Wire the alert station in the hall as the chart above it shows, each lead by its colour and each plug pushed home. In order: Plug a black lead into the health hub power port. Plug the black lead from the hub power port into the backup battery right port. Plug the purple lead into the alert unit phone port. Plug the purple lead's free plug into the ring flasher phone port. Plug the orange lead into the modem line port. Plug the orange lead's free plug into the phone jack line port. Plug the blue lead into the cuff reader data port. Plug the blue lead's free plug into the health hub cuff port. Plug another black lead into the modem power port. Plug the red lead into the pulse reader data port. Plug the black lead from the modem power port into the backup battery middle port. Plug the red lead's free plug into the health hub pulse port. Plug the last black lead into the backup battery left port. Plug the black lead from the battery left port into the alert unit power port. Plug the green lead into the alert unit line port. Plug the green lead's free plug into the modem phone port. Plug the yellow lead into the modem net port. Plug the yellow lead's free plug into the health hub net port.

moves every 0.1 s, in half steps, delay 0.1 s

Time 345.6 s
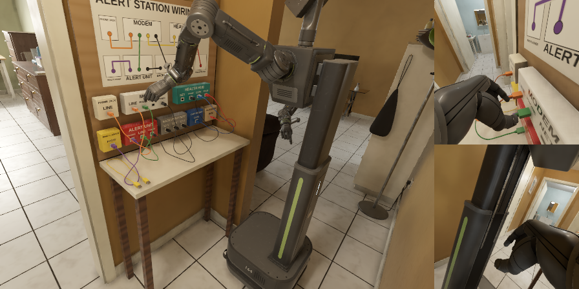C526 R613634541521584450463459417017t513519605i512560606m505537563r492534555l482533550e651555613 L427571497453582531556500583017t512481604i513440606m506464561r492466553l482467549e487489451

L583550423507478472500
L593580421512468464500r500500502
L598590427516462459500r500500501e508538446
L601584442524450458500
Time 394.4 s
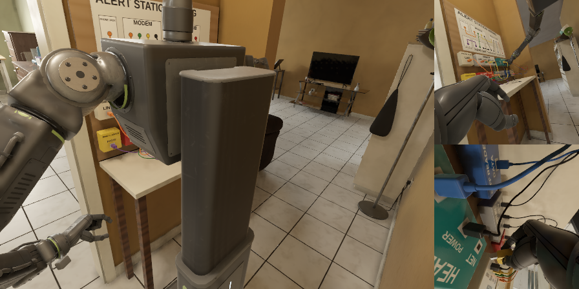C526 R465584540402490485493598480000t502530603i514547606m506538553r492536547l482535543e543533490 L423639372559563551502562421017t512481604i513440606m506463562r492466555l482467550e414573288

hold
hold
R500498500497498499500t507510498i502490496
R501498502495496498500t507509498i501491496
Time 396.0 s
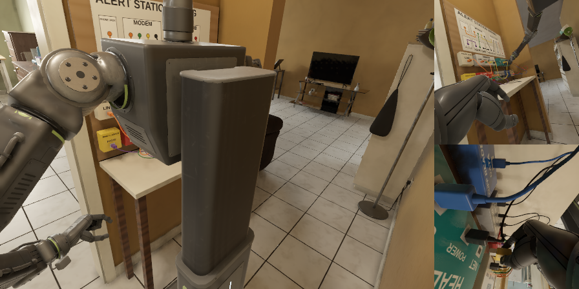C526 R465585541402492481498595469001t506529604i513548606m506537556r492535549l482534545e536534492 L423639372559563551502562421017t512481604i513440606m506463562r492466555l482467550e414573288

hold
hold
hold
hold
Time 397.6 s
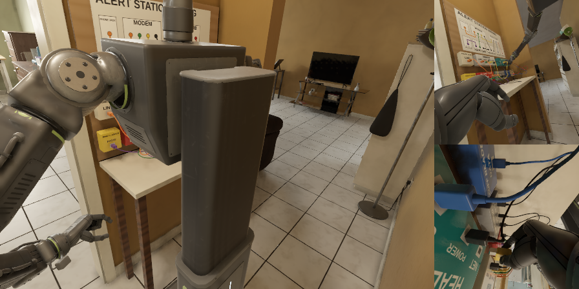C526 R465585541402492481498595469002t507529605i513548606m506537556r492535550l482534545e536534492 L423639372559563551502562421017t512481604i513440606m506463562r492466555l482467550e414573288

hold
hold
hold
hold
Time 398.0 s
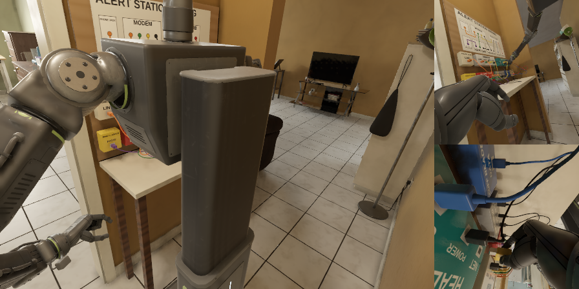C526 R465585541402492481498595469002t507529605i513548606m506537556r492535550l482534545e536534492 L423639372559563551502562421017t512481604i513440606m506463562r492466555l482467550e414573288

hold
hold
hold
R492498497
R483498497
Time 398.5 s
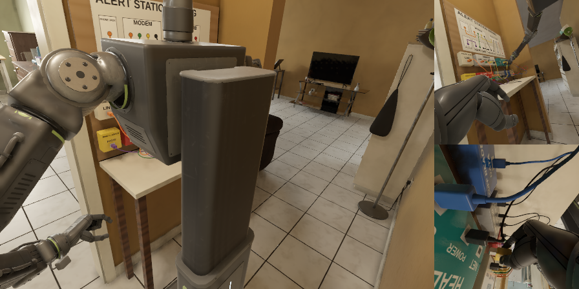C526 R465585541402492481498595469002t507529605i513548606m506537556r492535550l482534545e536534492 L423639372559563551502562421017t512481604i513440606m506463562r492466555l482467550e414573288

R477498498
R478498499
R483498501
R490498502
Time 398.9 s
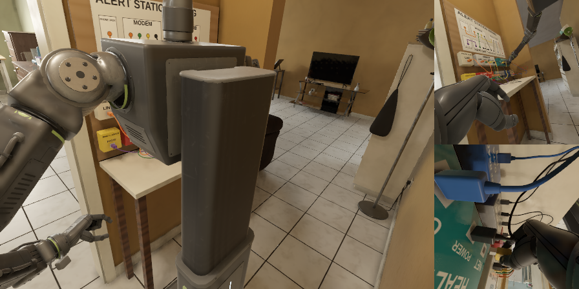C526 R461585542402492481498595469002t507529605i513548606m506537556r492535550l482534545e534535493 L423639372559563551502562421017t512481604i513440606m506463562r492466555l482467550e414573288

hold
hold
hold
hold
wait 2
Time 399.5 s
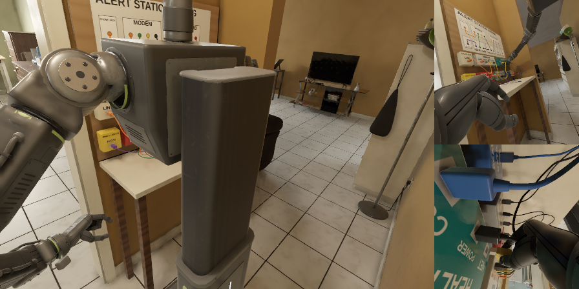C526 R460585542402492481498595469002t507528605i513548606m506537556r492535550l482534545e533535493 L423639372559563551502562421017t512481604i513440606m506463562r492466555l482467550e414573288

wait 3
R500496500506500495500t503510497i502491497r500500499e501490502
R499494503511500490500e503480501
R497492504514500487500
R495494504512500488500m500500499
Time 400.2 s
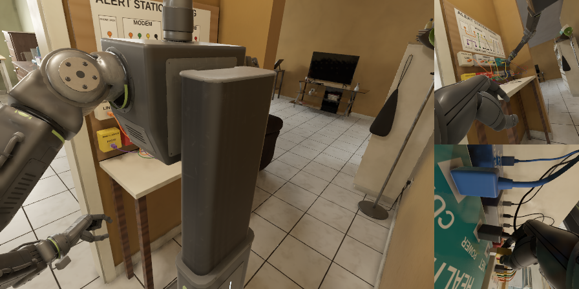C526 R460584543402496480501596473001t507529604i514548606m506537556r492535549l482534545e533534494 L423639372559563551502562421017t512481604i513440606m506463562r492466555l482467550e414573288

R498496505509504491500
R500496504506508495500
R502496504503516496500
R501494502502522499500
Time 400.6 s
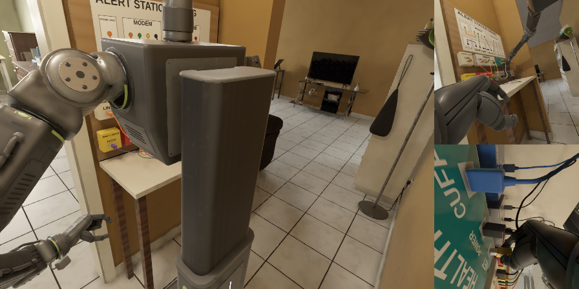C526 R460584544401502483506598479000t506530604i514549606m506537555r492535549l482534545e534531493 L423639372559563551502562421017t512481604i513440606m506463562r492466555l482467550e414573288

R503494501502526499500
R504494503500526500500
R504496503500518500500
hold
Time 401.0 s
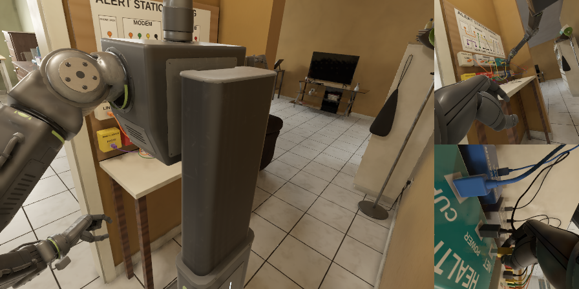C526 R460584545400503499503598478000t506531604i514550606m506537555r492535549l482534545e540530491 L423639372559563551502562421017t512481604i513440606m506463562r492466555l482467550e414573288

Rt507508499
hold
hold
hold
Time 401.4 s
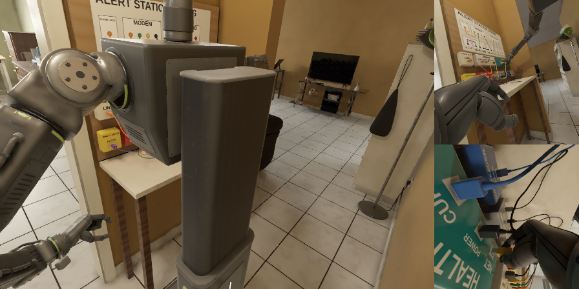C526 R460584545400503501503598478001t508530605i514550606m506537555r492535549l482534545e542530491 L423639372559563551502562421017t512481604i513440606m506463562r492466555l482467550e414573288

hold
hold
hold
hold
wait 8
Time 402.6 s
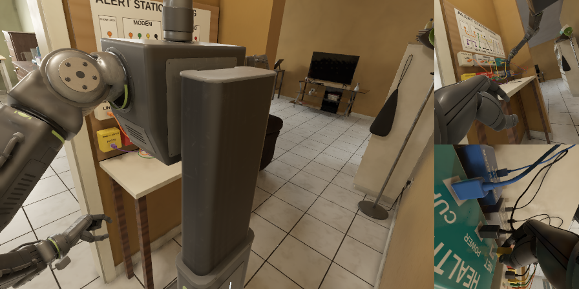C526 R461584545400503501503598478001t509530605i514550606m506537555r492535549l482534545e542530491 L423639372559563551502562421017t512481604i513440606m506463562r492466555l482467550e414573288

hold
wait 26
R500500500504502505500t504511497i501487496
R498500501508504507500t505514495i502485494m500501499r499501499l500501499
R496500502510504511500i502484494r499501498
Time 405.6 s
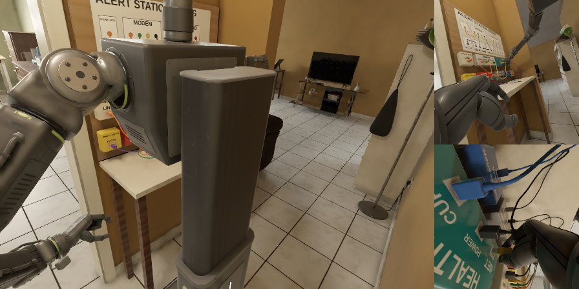C526 R460584545400501501501598479001t509529605i514550606m506537555r492535549l482534545e542530491 L423639372559563551502562421017t512481604i513440606m506463562r492466555l482467550e414573288

R495500503510504511500t505515495m500501499
R495500503509504509500m500500499l500500499
R495498503508504507500
R496498502
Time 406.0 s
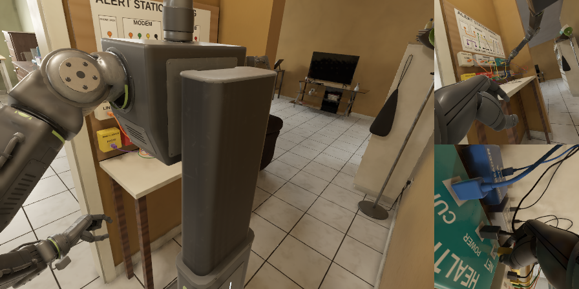C526 R460584545400495503495599485001t509530604i513550606m506538553r491536548l482535543e543531490 L423639372559563551502562421017t512481604i513440606m506463562r492466555l482467550e414573288

hold
hold
hold
hold
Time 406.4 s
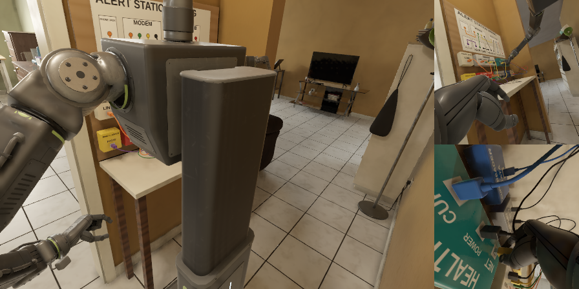C526 R460584546400494504494599486001t509530604i513550606m506538553r491536547l482535543e543531490 L423639372559563551502562421017t512481604i513440606m506463562r492466555l482467550e414573288

hold
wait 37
R497496504t505518494i503481493
R494494505i503480492
R493494508t506519493
